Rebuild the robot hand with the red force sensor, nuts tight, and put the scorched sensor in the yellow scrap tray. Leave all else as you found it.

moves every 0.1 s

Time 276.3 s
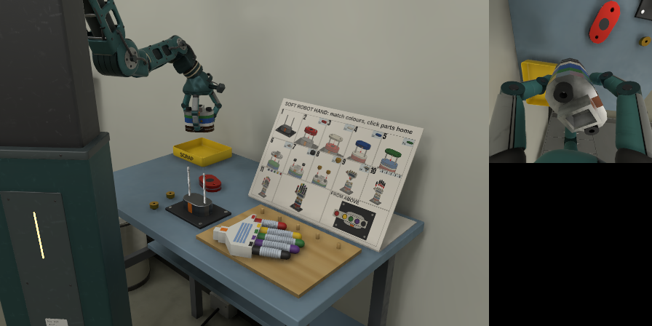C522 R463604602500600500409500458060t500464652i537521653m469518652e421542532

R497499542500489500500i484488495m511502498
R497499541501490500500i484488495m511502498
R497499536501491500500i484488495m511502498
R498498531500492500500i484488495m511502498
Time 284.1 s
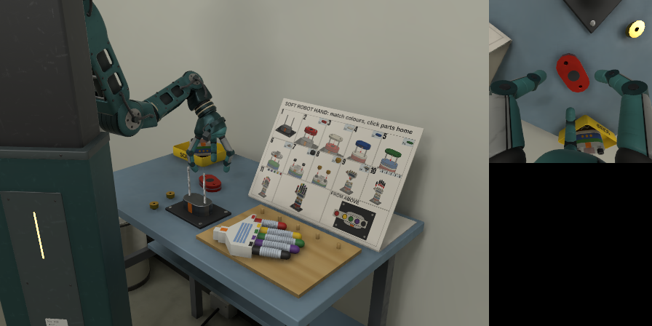C522 R474627568500600501415499553087t500448653i545526653m455526653e423576522

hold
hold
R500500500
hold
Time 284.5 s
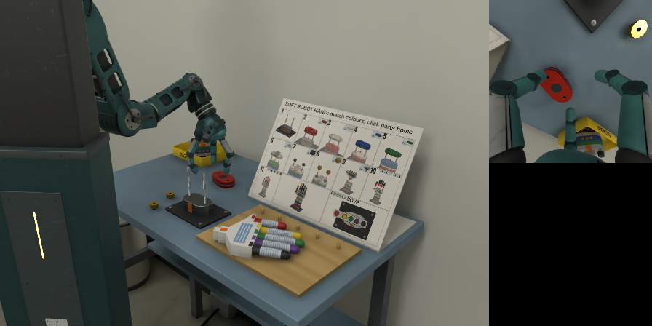C522 R474628568500600500415500553087t500448653i545526653m455526653e423576522

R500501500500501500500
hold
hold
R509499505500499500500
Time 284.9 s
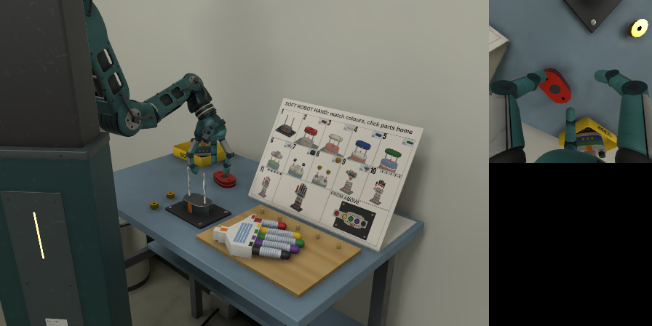C522 R474629568500600500416500554087t500448653i545526653m455526653e423576522

R517499510
R522499513500499500500
R522500513500499500500
R518500510
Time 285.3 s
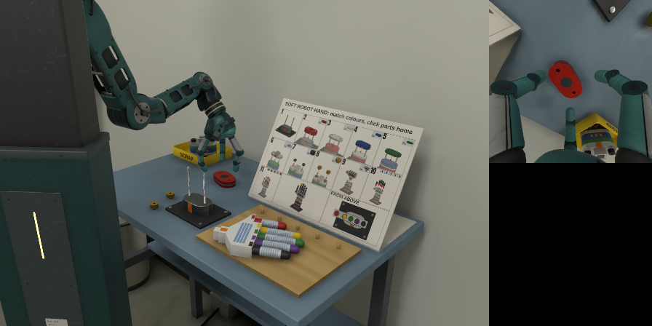C522 R481628572500600500415500552087t500448653i545526653m455526653e428573528

R511500507500499499500
R505500503
hold
R500499500500500500500
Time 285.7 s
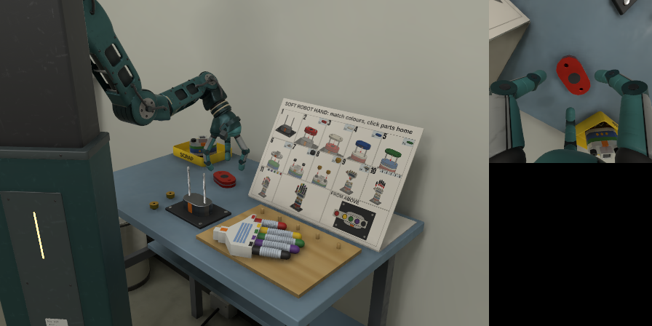C522 R485628574500600500414500552087t500448653i545526653m455526653e430572530

hold
hold
hold
R500508501
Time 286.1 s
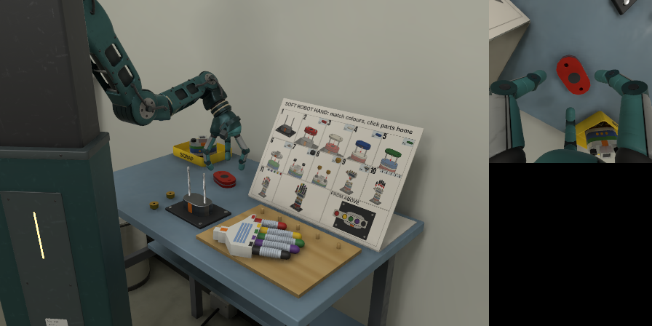C522 R485628574500600500414500552087t500448653i545526653m455526653e430572530

R500516502
R500523502
R500524501
R500520500
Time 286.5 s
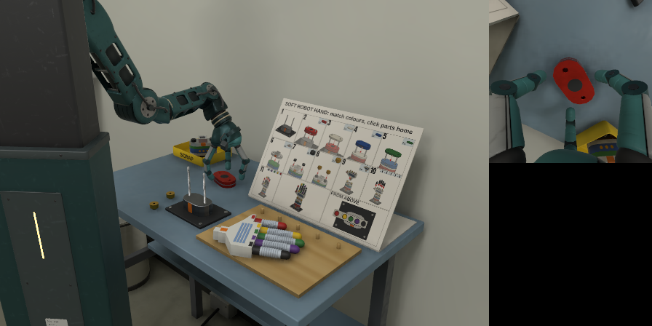C522 R485637575500600500414500552087t500448653i545526653m455526653e431571531

R500514499
R500507499
hold
R500500500
Rt500503500i498499500m502499500
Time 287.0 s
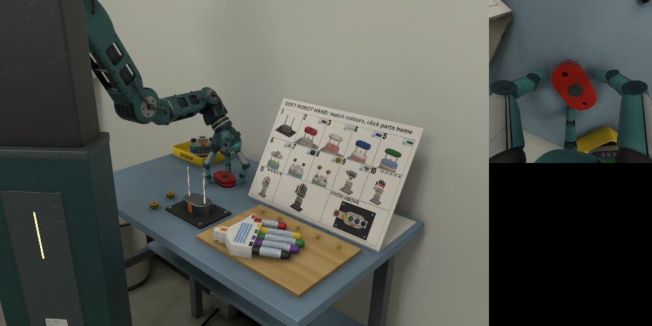C522 R485640575500600500414500552087t500448653i545526653m455526653e431571531

Rt500505500i496498500m504498500
Rt500505500
Rt500505500i496498500m504498500
Rt500505500i496497500m504497500
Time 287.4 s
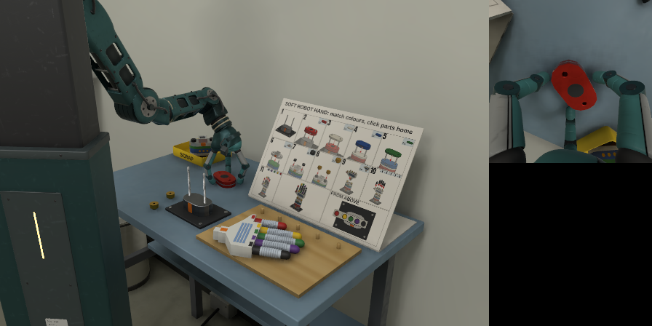C522 R485640575500600500414500552078t500453653i542524653m459524653e431571531

Rt500505500i496497500m505497500
Rt500505500i496497500m505497500
Rt500505500i495497500m505497500
Rt500505500i495497500m505497500
Rt500500499i499500500m505497500
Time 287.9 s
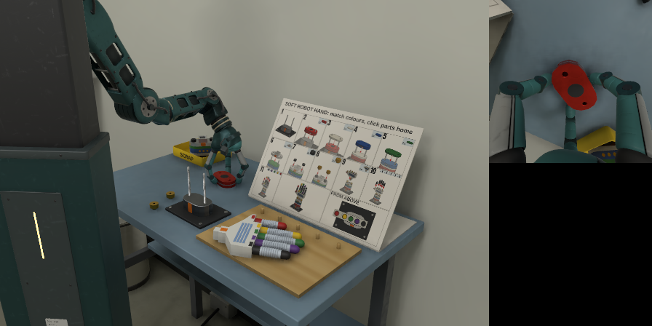C522 R485640575500600500414500552065t500460653i537521653m465520653e431571531

Rt500503499i496498499m503498499
Rt500507499i492495498m507496498
Rt500510498i487492496m511494496
hold
Ri486492496
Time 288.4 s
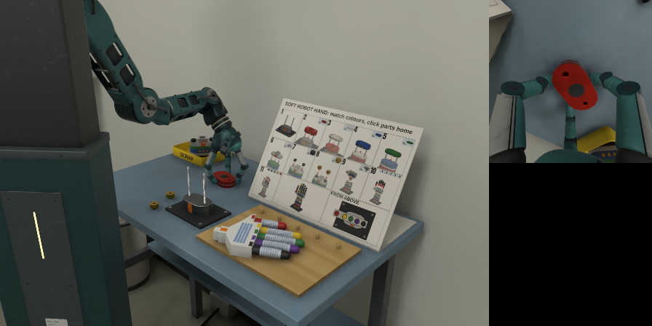C522 R485640575500600500414500552061t500463652i537521653m468518652e431571532

Ri487492497
Ri487492497m508496498
Ri487492497m508496498
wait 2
Ri487492497m509497498
Ri487492497m509497498
R500499501i487492497m509497498
Ri487492497m509497498
Rm509497498
Rm509498498
Rm509498498
R500498500t500509498i483489495m511497498
R500494500i483489495m512497497
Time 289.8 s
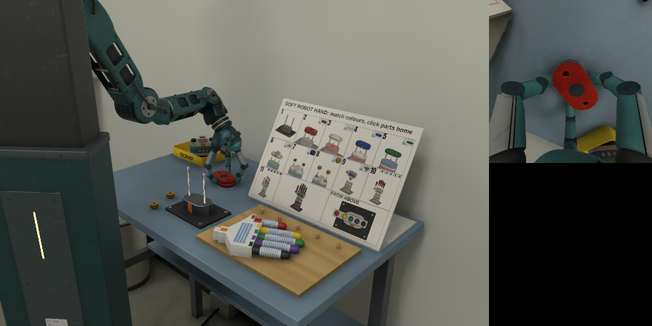C522 R485640575500600500414500552061t500463652i537521653m468518652e431571532

R500486500i483489495m512497497
R500477500i484490496m512497497
R500466500i484489495m512497497
R500455499i484489495m512497497
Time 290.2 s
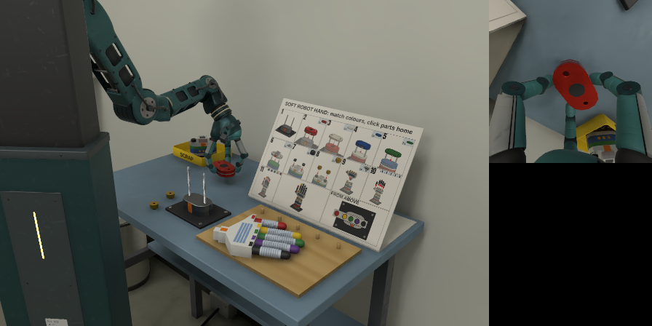C522 R485631575500600500414500552060t500464652i537521653m469518652e430571531

R499449498i484489495m512498497
R498448494500499500500i484489495m512498497
R494455484500497501500i484489495m512498497
R490467469499495501500i484489495m511498497
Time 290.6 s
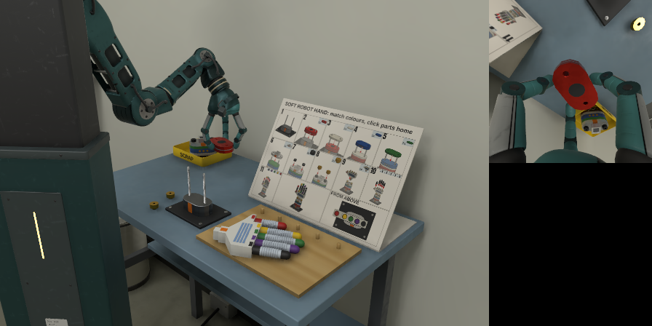C522 R483609571500600501413500549060t500464652i537521653m469518652e430572530

R486479457499493500500i484489496m511499498
R483488451500492500500i484489496m511499498
R482493450500492500500t501508498i484489495m511499498
R483494450499492500500t501508498i484489495m511499497
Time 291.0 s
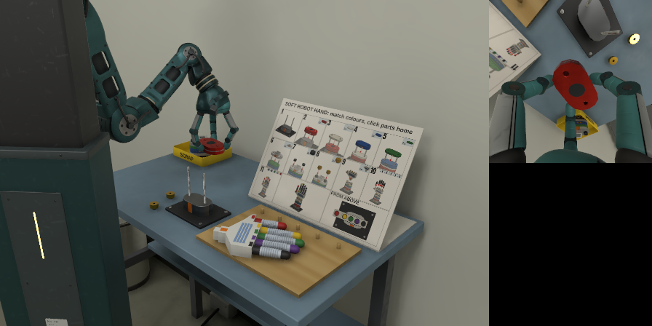C522 R476604551501600501408500539060t500464652i537521653m469518652e422578516

R483494450499492500500t501508498i484489495m511499497
R483495451499492501500t501508498i484489495m511500498
R485497456500492501500t501508498i484489495m511500498
R488499463500494500500i484489495m511500498
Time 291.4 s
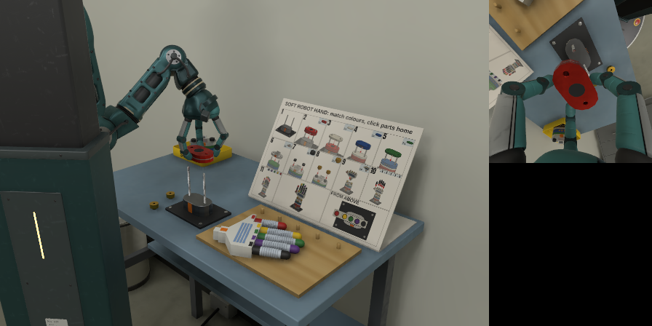C522 R470603531500600501404500528060t500464652i537521653m469518652e411580502

R491503474499496500500i484489495m511500498
R495507487499498500500t501507498i484489495m511500498
R498507496t501507498i484489495m512501498
R500504500t501507498i484489495m512501497
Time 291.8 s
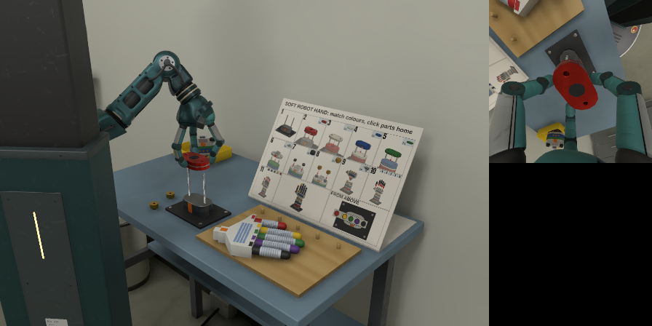C522 R468605526500600500403500526060t500464652i537521653m469518652e405580497

Rt501507498i484489495m512501497
R500500500t501507498i484489495m512501497
Ri484489495m511501498
Ri484489495m511501498
Ri484489495m511501498
Ri484489495m511501498
Ri484489495m511501498
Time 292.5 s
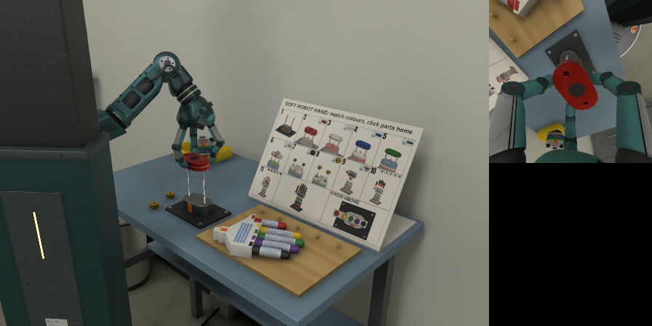C522 R468605526500600500403500526060t500464652i537521653m469518652e405580497

R501501500i484489495m511501498
R501505501i484489495m511501498
R501507501499500499500i484489495m511501498
R501507500i484489495m511501498
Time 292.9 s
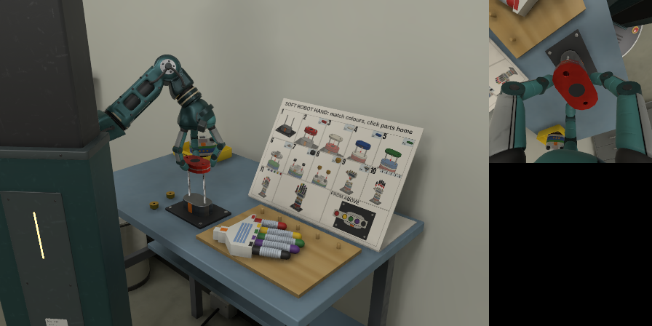C522 R469608526501600499403501526060t500464652i537521653m468518652e404580497

R500506500500500500500i484489495m511501498
R500505500i484489495m511501498
R500504500i484489495m511501498
Ri484488495m511501498
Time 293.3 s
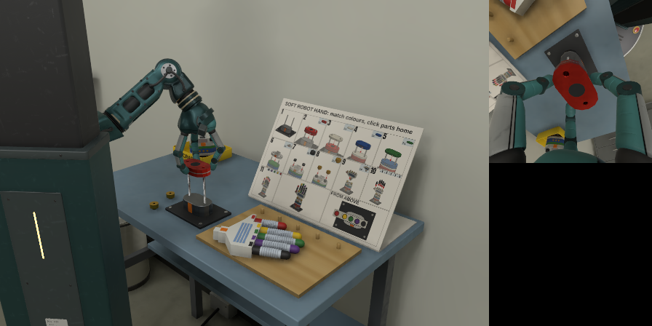C522 R469610526501600499403501526060t500464652i537521653m468518652e403580496

Ri484488495m511501498
Ri484488495m511501498
Ri484488495m511501498
R500504500i484488495m511501498
R500512500i484488495m511501498
R499519500i484488495m511501498
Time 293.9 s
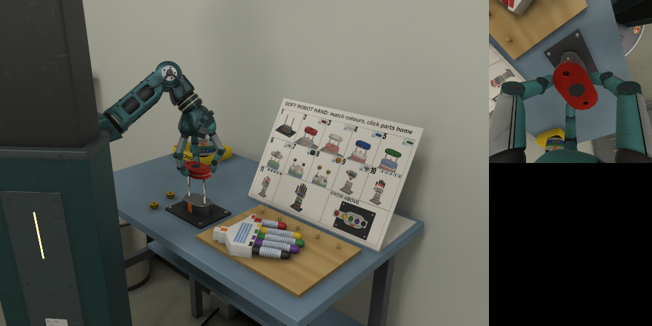C522 R469612526501600500403501526060t500464652i537521653m468518652e402580496

R499523500i484488495m511501498
R500525500i484488495m511501498
R500525500i484488495m511501498
R500523499i484488495m511501498
